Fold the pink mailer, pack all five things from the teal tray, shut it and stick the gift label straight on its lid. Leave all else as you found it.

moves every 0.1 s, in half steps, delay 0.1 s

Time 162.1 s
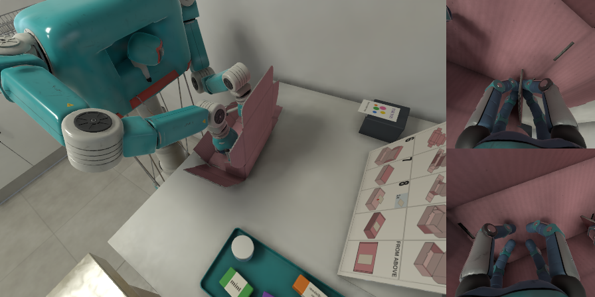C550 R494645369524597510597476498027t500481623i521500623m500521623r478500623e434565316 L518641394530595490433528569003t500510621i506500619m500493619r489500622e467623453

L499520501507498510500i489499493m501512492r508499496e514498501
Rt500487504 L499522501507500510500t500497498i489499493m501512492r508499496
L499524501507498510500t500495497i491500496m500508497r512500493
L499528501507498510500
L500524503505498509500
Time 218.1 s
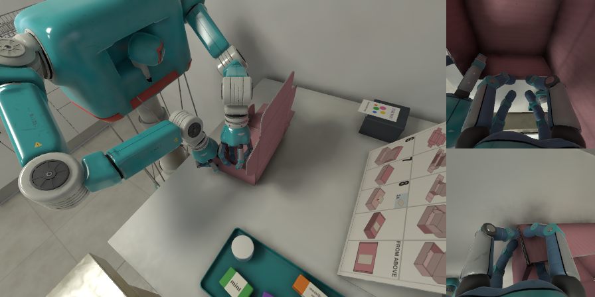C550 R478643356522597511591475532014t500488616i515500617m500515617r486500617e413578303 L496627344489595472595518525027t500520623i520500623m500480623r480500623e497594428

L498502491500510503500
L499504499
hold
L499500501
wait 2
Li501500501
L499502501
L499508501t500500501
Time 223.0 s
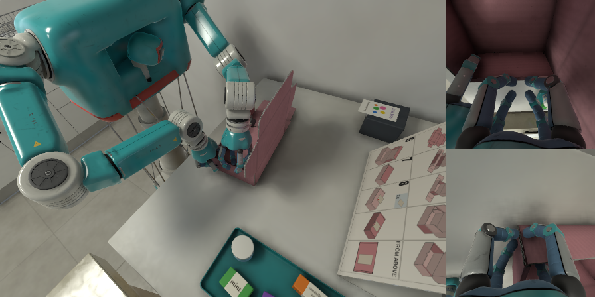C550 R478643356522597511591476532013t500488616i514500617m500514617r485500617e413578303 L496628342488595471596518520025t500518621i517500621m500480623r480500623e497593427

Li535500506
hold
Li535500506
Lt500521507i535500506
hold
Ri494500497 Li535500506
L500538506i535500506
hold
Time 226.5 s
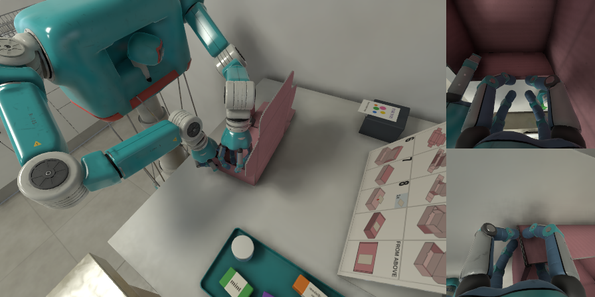C550 R478643356522597511591476532013t500488616i513500616m500514617r485500617e413578303 L496628342488595472596518520026t500519622i520500622m500480623r480500623e497593427

Li532500506
hold
Li531500506
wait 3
Lt500512505
hold
Li530500506
L503506500501500501500
L501516504
L498522504501498504500t500506502
L498518510t500497499i523500503
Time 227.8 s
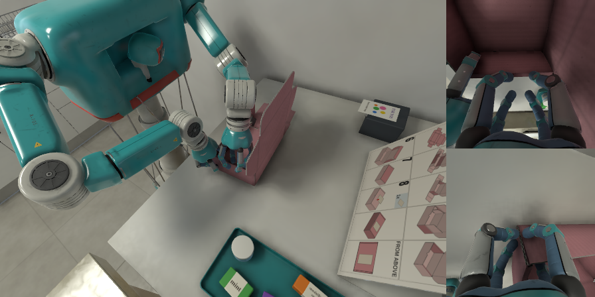C550 R478643357522597511591476532014t500488616i513500617m500514617r485500617e413578303 L496627342488595472596518520034t500528626i525500625m500480623r480500623e497592427

Rm500491495 L498510507t500495498i523500503
L498500507t500494497i522500503
L501494510t500495498i520500503
L506488513i505500501
L509482516t500498499i483500497
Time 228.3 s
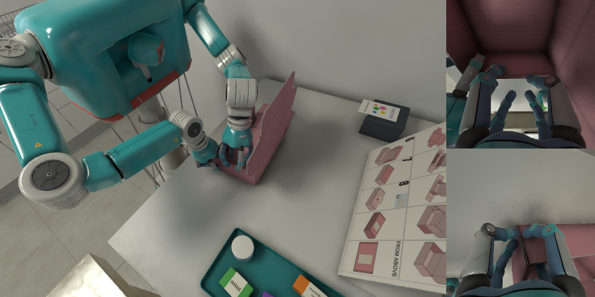C550 R478643356522597511591475532014t500488616i513500617m500514617r485500617e413578303 L497626344486595473596520521028t500522624i543500628m500480623r480500623e498593428

L509482519i478500496
L506486516i482500496
Li490500497
hold
hold
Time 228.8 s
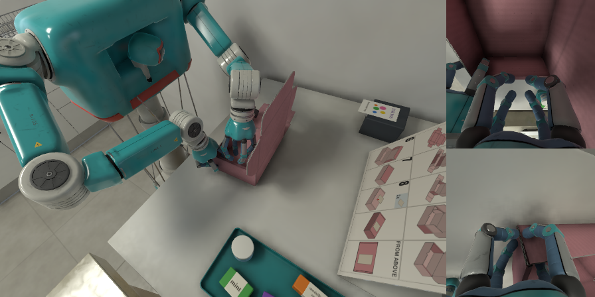C550 R478643356522597511591475532014t500488616i513500617m500514617r485500617e413578303 L499623347487595473596520522027t500520623i521500624m500480623r480500623e500593431

hold
hold
L497494500
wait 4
Rt500497502i499500499m500495498r506500497
Rt500498501i497500498m500494497r507500496
Rt500500499i495500497m500492496r510500495
Rt500511496i486500493m500483491r519500491
hold
Rt500508498m500483491r519500490
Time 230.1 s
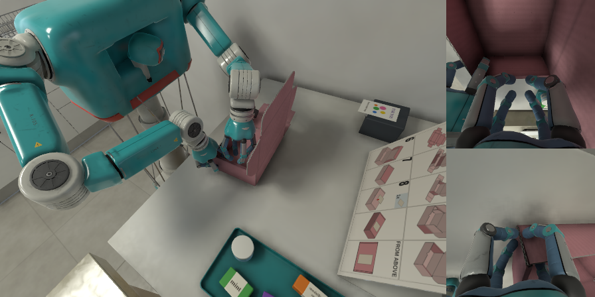C550 R478643356522597511591475532013t500488615i513500616m500514617r486500617e413578303 L498623347487595473596520521027t500520623i520500623m500480623r480500623e500593430

Rm500482490 L499498501
Rm500481489
Ri489500494m500482490r517500490
Rt500502499i491500495m500486492r514500492
Rt500501500i495500497m500490495r509500495
Rt500501500i498500499m500497499r503500499
Rt500499500i501500500m500501500r499500500
Rt500498500i502500500m500502500r498500500
Rt500497500i504500500m500503500r496500500
Rt500497500
Ri502500500
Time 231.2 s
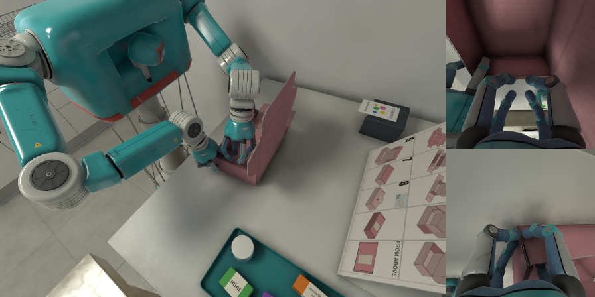C550 R478643356522597511591476532014t500490616i513500617m500517619r485500618e413578303 L498623347487595473596520521027t500520623i520500623m500480623r480500623e500593430

hold
Rt500490503i507500503m500506502r493500502
Rt500487505i511500504m500508503r490500503
Rt500486506i512500505m500509503r490500504
Rt500490504r493500503
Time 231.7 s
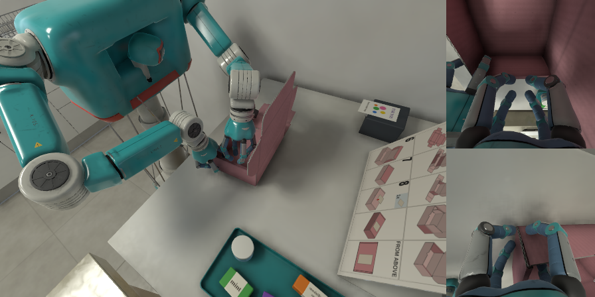C550 R478643356522597512591475532032t500479620i522500620m500524621r477500621e413578303 L498623347487595473596520521027t500520623i520500623m500480623r480500623e500593430

Ri505500502m500504501r496500502
Rt500497501i503500501m500503501r497500501
hold
hold
R497478500t500499500 L509490519i498500500m500501500r501500500
R497460500 L518484535t500496498i493500497m500507497r507500497
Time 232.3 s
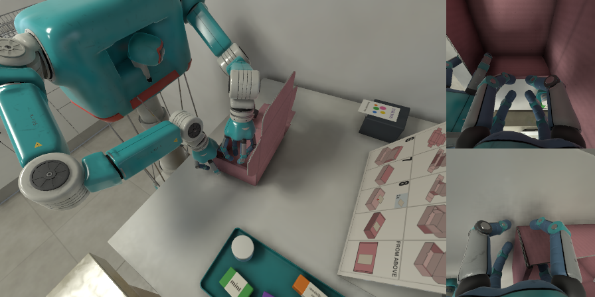C550 R478643356522597512591475532045t500471623i529500623m500529623r471500623e413578303 L498623347486595473596520521027t500520623i520500623m500480623r480500623e500593430

R499452501 L522484542t500498500i498500500m500502500r502500500
R497454500 L521484541t500496498i493500497m500507497r507500497
R496454498 L521486541t500500501i500500501m500500501r499500501
R496456498 L519486539t500497499i494500498m500505498r505500498
R497456500 L521490541499492499500t500491496i486500493m500514493r514500493
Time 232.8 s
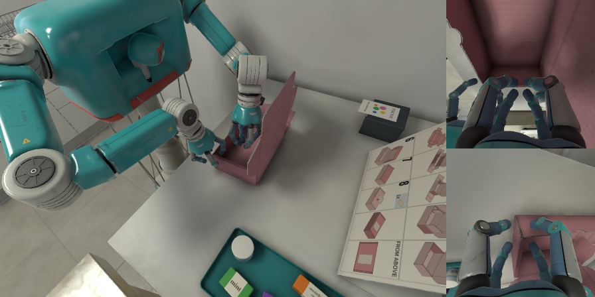C550 R478630356522597512591475532046t500470623i529500623m500530623r471500623e413572300 L505620359487595473596520522018t500517622i514500622m500485622r485500622e505597440

R500456500t500501500i499500500m500499500r502500500 L519494539496482498500t500500501i500500501m500499500r499500500
R506468513501502501500i501500500m500500501r501500500 L519498539496476498500t500497499i495500498m500505498r505500498
R513482526503506506500i499500500m500499500 L521496538496476498500t500503503i507500504m500494504r494500504
R518488535504506507500i500500501 L521496538496476498500t500499500i499500500m500500501r500500501
R520488536504506504500i499500500m500498500r501500500 L521496538497476497500t500494497i491500495m500508496r508500496e514506542
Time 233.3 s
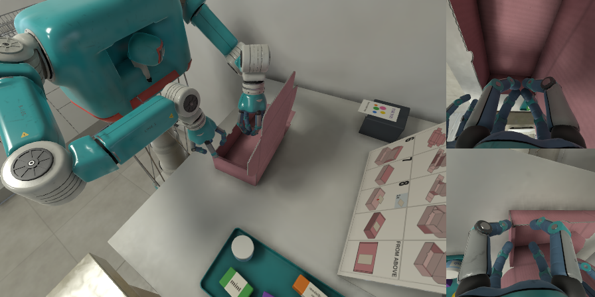C550 R480623360519597513593478529045t500471623i529500623m500529623r471500623e418569303 L512619369494594467590519540012t500514622i511500621m500488621r489500621e507602451

R520486536504506504500t500501500m500499500r501500500 L518496538497478497500t500499500i500500501m500500501r499500500e515504540
R518486535504506507500i499500500 L518496538496478498500t500496498i494500497m500506497r506500497
R518488535504506507500 L517496539497478500500t500503502i503500502m500497502r497500502
R517490533503506506500m500499500r501500500 L518496538496478498500t500496498i493500496m500507496r506500497
R513504529503504503500t500504499i494500498m500493498r506500498 L521496538496476498500t500503502i503500502m500497502r496500503
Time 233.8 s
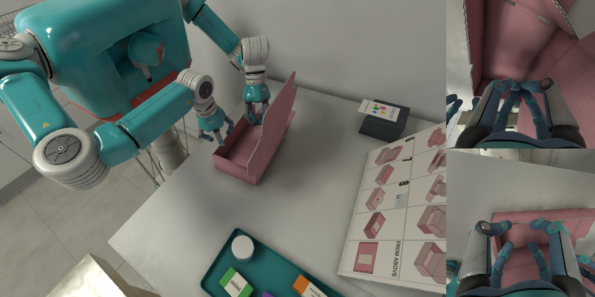C550 R486621369514598515596482523043t500472623i528500623m500528623r472500623e427569310 L517619379503593464580520557007t500511621i507500620m500491621r492500620e508605461

R509518522t500501500i499500500m500498500r501500500 L521496538497476497500t500496498i494500497m500507497r505500498
R509526519t500503499i494500498m500495498r505500498 L520496536497478497500t500501503i504500504m500498503r496500504
R509526519t500499501i501500501m500501501r499500501 L521498538496478498500t500498499i497500499m500503498r502500499
R505528512t500500501 L520498536496478498500t500491496i487500493m500513492r512500493
R500532506t500499501m500502501 L517496533497478497500t500499499i498500499m500502499r502500499
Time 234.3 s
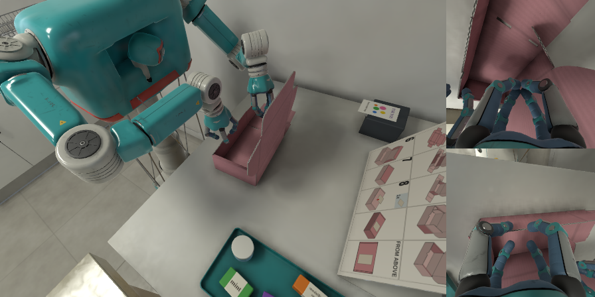C550 R488627374514598516596483522037t500474623i524500622m500524622r476500622e429572314 L523619388512592462567521571005t500510622i507500621m500491621r492500621e507608469

R499534501t500501500 L509496522499486499500t500493497i490500494m500511495r510500495
R500534500i499500500m500498500r501500500 Lt500488493i482500488m500519488r517500489
R501534499m500499500r501500500 Lt500500501i499500500m500501500r500500501
R499532501 Lt500495497i491500495m500509495r508500496
R497518500m500501500 Lt500501501i499500500m500501500r499500501
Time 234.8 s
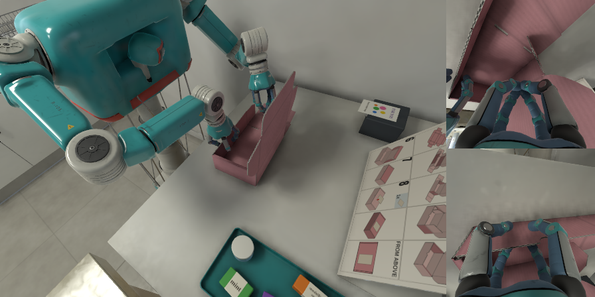C550 R488637374514598516596483522037t500474623i525500623m500524623r475500623e429577316 L525619392516591462561521576003t500508622i506500621m500492621r493500621e507609472

Lt500502501i504500502m500498502r497500502
R500498500r499500500
Rt500504500i496500500m500496500r504500500 Lm500499501
Rt500505500i495500500m500495500r505500500
Rt500505500m500495500
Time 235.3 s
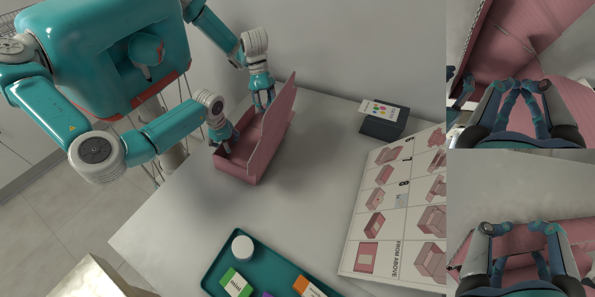C550 R489639374514598516596483522032t500477623i522500623m500523623r477500623e428579317 L525619392516591462561521576007t500510623i510500623m500490623r491500623e507609472

Rt500505500i495500500m500495500r505500500
Rt500501499i498500499m500498499r502500499
Rt500507497i489500496m500489496r511500496
Rt500502500i498500500m500497500r502500500
Rt500507498i490500496m500490496r510500496 Lr499500500
Rt500513493i482500489m500482489r518500489
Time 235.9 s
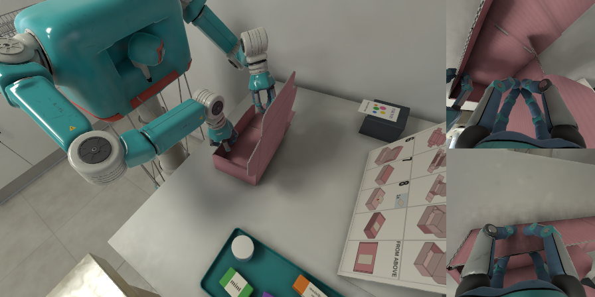C550 R488639374514598516596483522017t500484622i514500622m500515622r486500622e428579317 L525619392516591462561521576007t500510623i510500623m500490623r491500623e507609472

Rt500501499i498500499m500497499r502500499
Rt500503499i494500498m500494498r506500498
Rt500509495i483500490m500484490r516500490
Rt500517490i475500482m500476482r524500482
Rt500514490i476500481
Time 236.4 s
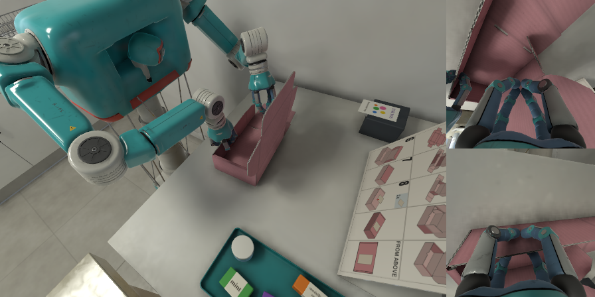C550 R488639374514598516596483522005t500490619i509500620m500508619r492500619e428579317 L525619392516591462561521576007t500510623i510500623m500490623r490500623e507609472

Rt500513491
Rm500477482
hold
R497496500e503492497
R490496495500502500500
R485496489500504500500
R484496488500506500500
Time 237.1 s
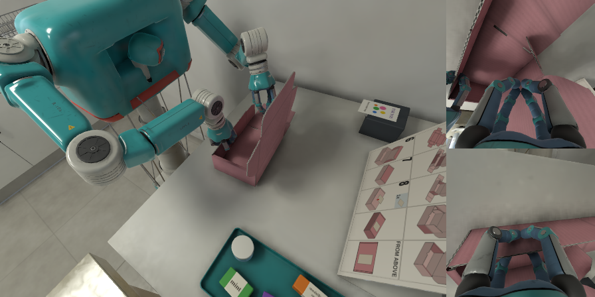C550 R488639374514598516596482522003t500492619i509500619m500508619r492500619e428578316 L525619392516591462561521576007t500510623i510500623m500490623r490500623e507609472

R484496488
R484496488499504501500
R482498489499506501500
R482498486
R484496488500504500500
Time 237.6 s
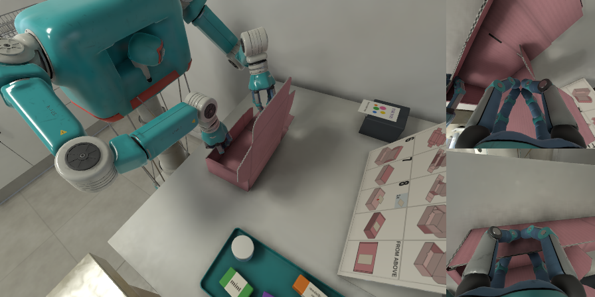C550 R484639370515598515597483517003t500492619i509500619m500508619r492500619e424578312 L525619392516591462561521576007t500510623i510500623m500490623r490500623e507609472

R485496487500506500500
R484496488t500512492i475501481r523501482
R489496494500502500500
R496496498i475501481r523501482
Ri475501480r523501482
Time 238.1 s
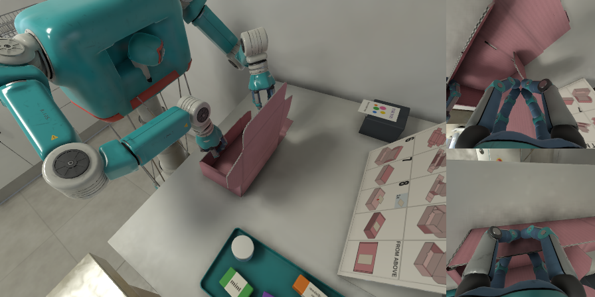C550 R480639367516598514597482514003t500492619i509500620m500508619r492500619e420578309 L525619392516591462561521576007t500510623i510500623m500490623r490500623e507609472

Ri475501480r523501482
R499498501i475501480r523501482
R499504501i475501480r523502482
R499508501i475502480r523502482
R499512501t500513491i476500482
R499514501
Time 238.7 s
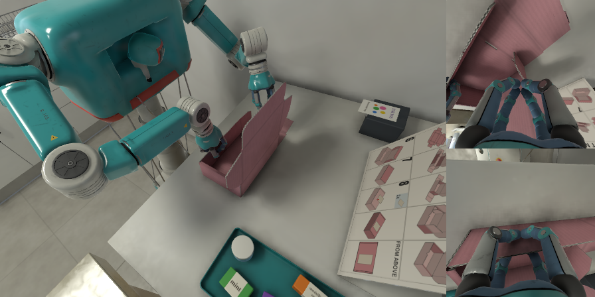C550 R480639367516598514597482514003t500492619i509500619m500508619r492500619e420579309 L525619392516591462561521576007t500510623i510500623m500490623r490500623e507609472

hold
hold
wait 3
L517510501496494498500
L534526502492490497500
L538532503487488495500
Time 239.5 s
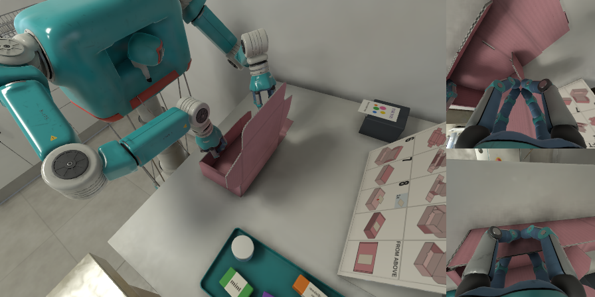C550 R480639367517598515597481514003t500492619i509500619m500508619r492500619e420579309 L528622392518590460559522578007t500510623i510500623m500490623r490500623e506610475

L535530503487488495500
L524534502
L510540502
L501542501e478516509
L497538500
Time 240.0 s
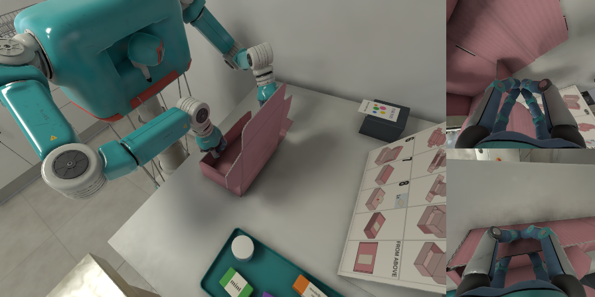C550 R480639367516598515597481514003t500492619i509500619m500508619r492500619e420579309 L533633392522587457555525580007t500510623i510500623m500490623r490500623e501614479

L492522494
L485506489
L482498486
L481498485
L481498485
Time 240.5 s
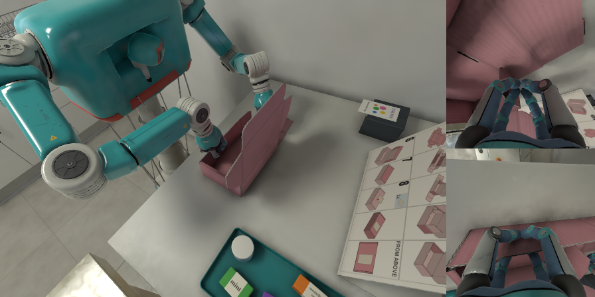C550 R480639367516598515597481514003t500492619i509500619m500508619r492500619e420579309 L529636390522587456555525580007t500510623i510500623m500490623r490500623e498615478

L482498486
L484498485
L487498485
L488500487
L486500488m500499500
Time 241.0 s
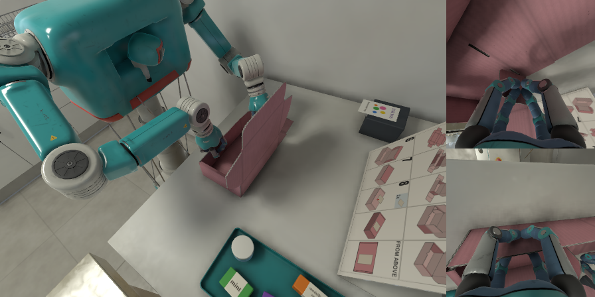C550 R480639367516598515597481514003t500492619i509500619m500508619r492500619e420579309 L525636386523587457555525580007t500510623i510500623m500490623r490500623e497616475

L486500488
L488498487
L491500484
L494500484501498499500
L495498483
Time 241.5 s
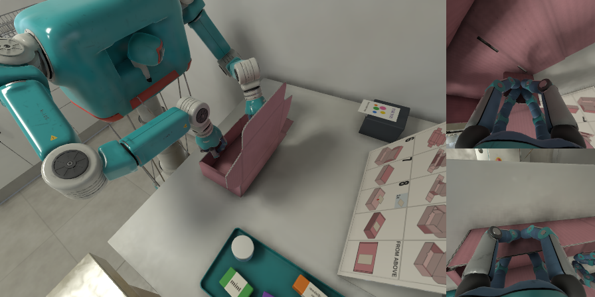C550 R480639367517598515597481514003t500492619i509500619m500508619r492500619e420579309 L522637382523587457555525580007t500510623i510500623m500490623r490500623e496616472

L496498484
L496500484
L495500486
L495500483m500498501
L498500483499500499500
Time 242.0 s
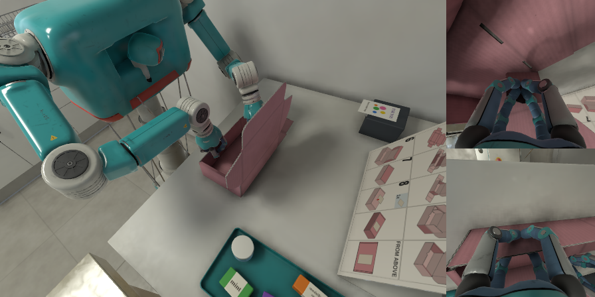C550 R480639367516598515597481514003t500492619i509500619m500508619r492500619e420579309 L520637378523587457554525580007t500510623i510500623m500490623r490500623e496616467

L501500483
L502498485
L502498482m500501500
L502498482499500499500
L502498487
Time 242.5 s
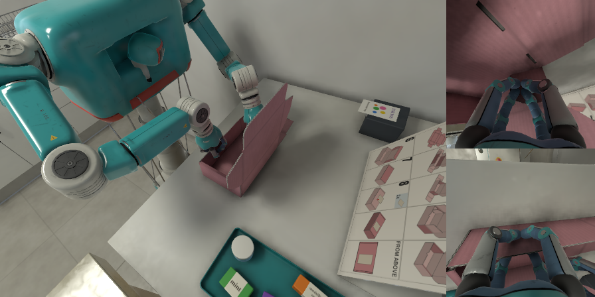C550 R480639367516598515597481514003t500492619i509500619m500508619r492500619e420579309 L521637373524587457555525580008t500510623i510500623m500489624r490500623e496615463

Lr500500501
hold
Lr499500501
hold
hold
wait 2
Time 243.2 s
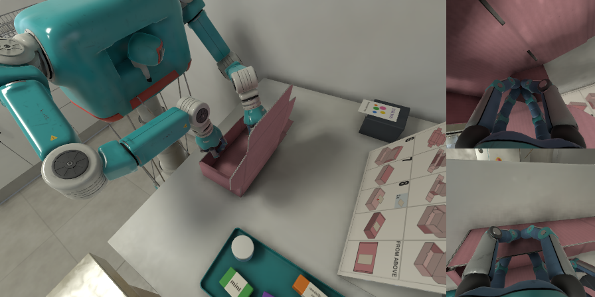C550 R480639367516598515597481514003t500492619i509500619m500508619r492500619e420579309 L521637372525586456555525580007t500510623i510500623m500490623r490500623e496615463

hold
L503500500
hold
L503498500
hold
Lr498500500
L500496500
L493486507
L484476512
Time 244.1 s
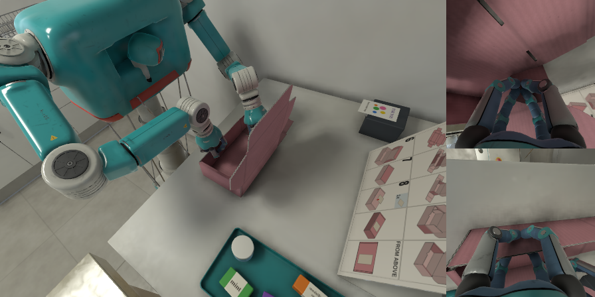C550 R480639367516598515597481514003t500492619i509500619m500508619r492500619e420579309 L520637373525586456555525580007t500510623i510500623m500490623r490500623e496615463

L482466513
L487458509
L490452507
L490454509
L492470521503502503500r501500500e500500503
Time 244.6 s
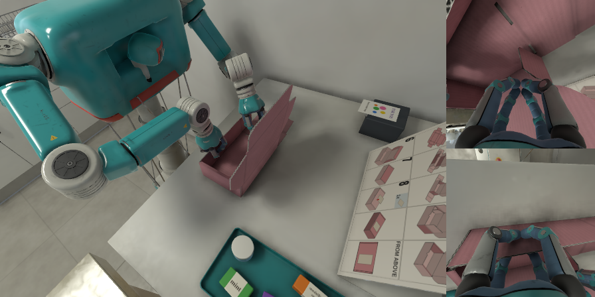C550 R480639367516598515597481514003t500492619i509500619m500508619r492500619e420579309 L517627376525586456555525580007t500510623i510500623m500490623r489500623e497614463

L493488531503504506500
L491496535502504509500
L493496539504504507500
L494496538504504507500
L494496535503504506500
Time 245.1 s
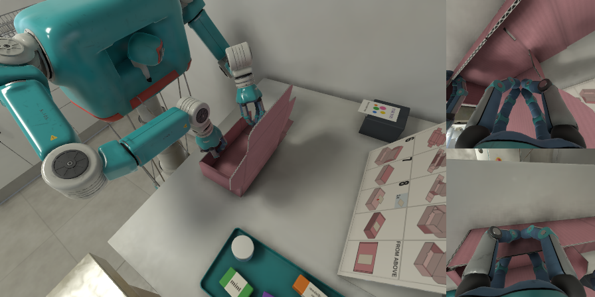C550 R480639367516598515597481514003t500492619i509500619m500508619r492500619e420579309 L514625386518589458556526579007t500510623i510500623m500490623r490500623e497616469

L496496520501504504500
L500498508
hold
hold
L497498514501500504500
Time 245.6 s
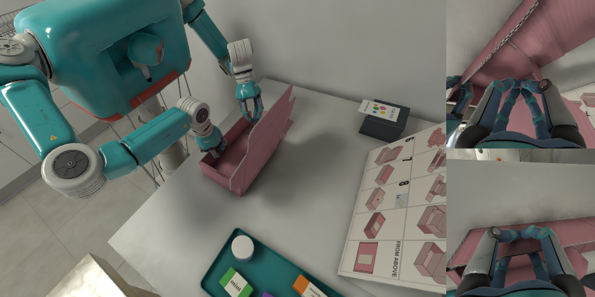C550 R480639367516598515597481514003t500492619i509500619m500508619r492500619e420579309 L514624388515590458557526578007t500510623i510500623m500490623r490500623e497616471

L494496529503502506500
L491496538503504506500
L487498539503504506500e503500536
L485498540503504506500e514492544
L484498542503504506500e520488549
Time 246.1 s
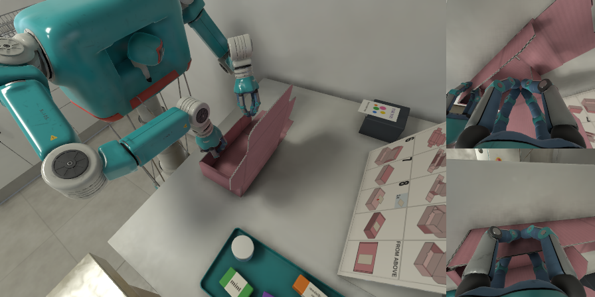C550 R480639367516598515597481514003t500492619i509500619m500508619r492500619e420579309 L511624398509591460558528577007t500510623i510500623m500490623r490500623e498616479

L484500542503504506500e519486550
L484500542501502507500e517482552
L484498542501502507500e519478553
L484498542503504506500e519476550
L485498540503504506500e515476549
